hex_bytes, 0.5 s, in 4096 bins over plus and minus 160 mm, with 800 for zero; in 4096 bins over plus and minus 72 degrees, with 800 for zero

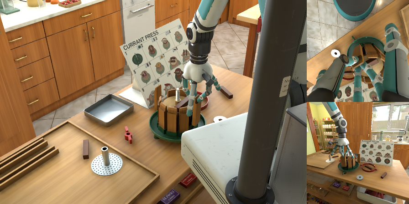R 136 653 987, 0 100 0, -79 0 62, 5, tips 0 -11 146, 98 -32 141, 6 8 147, -6 8 146, -99 -32 141. Base. Camera 847, -2 56 83, 100 3 0

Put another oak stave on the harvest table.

C927008368058078BDFFF80080080080080080080080080080080080085681582E800800800
